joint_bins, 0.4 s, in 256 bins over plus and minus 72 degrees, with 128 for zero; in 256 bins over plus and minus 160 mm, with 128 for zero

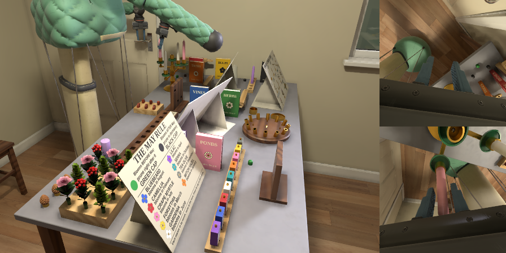R joints 48 39 -73 130 -108 95 -65, 456 -35 295, -23 14 -96, -50 -87 0, 31. L joints 41 64 -63 132 63 -90 -54, 525 283 292, 0 0 -100, 89 -45 1, 36. Torso joints 940. Base. Camera -764 -1639 750, 60 64 -47, 73 -68 0

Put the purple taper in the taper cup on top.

134 127 133 132 138 133 133 73 128 128 128 128 128 128 128 83 128 128 128 128
